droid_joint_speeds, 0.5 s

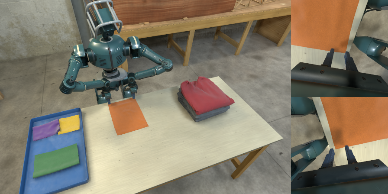R joints 87 21 -127 134 -120 66 30, 224 -84 849, 0 0 -100, 100 0 0, 34. L joints 79 38 -122 138 -125 73 18, 227 133 849, 0 0 -100, -100 0 0, 34. Torso joints 440. Base. Camera 1325 -137 1938, -67 24 -70, 33 94 0

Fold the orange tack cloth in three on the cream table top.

[-0.08, -0.05, -0.10, -0.04, -0.16, -0.03, 0.10, 0.69, -0.10, -0.05, -0.09, -0.03, -0.18, -0.02, 0.10, 0.69, 0.002, 0.000, 0.000, 0.000]
